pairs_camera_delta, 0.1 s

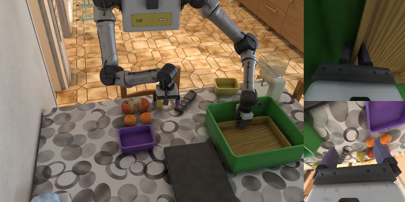R 68 15 1328, 0 77 64, -100 7 -7, 94. L 479 120 1498, 0 77 64, 20 63 -75, 24. Camera 1083, 0 -77 -64

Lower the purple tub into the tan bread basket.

R: position x=-32 y=+10 z=-3 rotation rx=+0.0 ry=-0.6 rz=-0.5 grip=-40 | L: position x=+0 y=-25 z=-21
